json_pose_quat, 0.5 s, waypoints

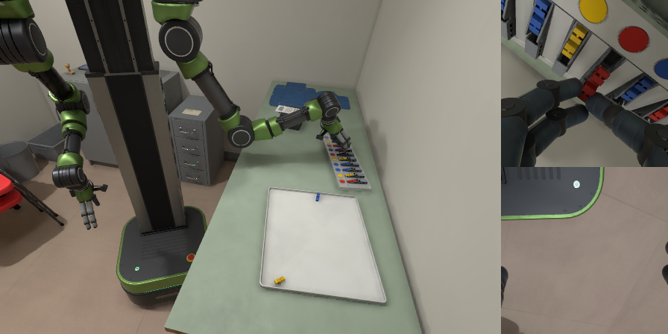R 116 -214 652, 15 3 -99, 98 9 15, 126, tips 0 -75 146, 12 74 147, -12 74 147. L 175 846 883, 30 57 -76, -91 -5 -40, 0, tips 0 10 145, 12 -10 147, -12 -3 145. Base. Camera 960 204 1476, -76 22 -62, 25 97 3
{"right": {"position": [0.116, -0.214, 0.652], "rotation": [0.044, 0.672, 0.736, 0.062], "gripper": 0.126, "thumb": [0.000, -0.075, 0.146], "index": [0.012, 0.074, 0.147], "middle": [-0.012, 0.074, 0.147]}, "left": {"position": [0.175, 0.846, 0.883], "rotation": [0.337, -0.722, 0.600, 0.070], "gripper": 0.000, "thumb": [0.000, 0.010, 0.145], "index": [0.012, -0.010, 0.147], "middle": [-0.012, -0.003, 0.145]}, "base": [0.000, 0.000, 0.000]}

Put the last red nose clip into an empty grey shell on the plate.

{"right": {"rotation": [0.043, 0.672, 0.736, 0.062]}, "left": {"position": [0.173, 0.847, 0.878], "rotation": [0.356, -0.723, 0.590, 0.038], "thumb": [0.000, 0.006, 0.143], "index": [0.012, -0.005, 0.145], "middle": [-0.012, -0.004, 0.145]}, "base": [0.001, 0.000, 0.000]}
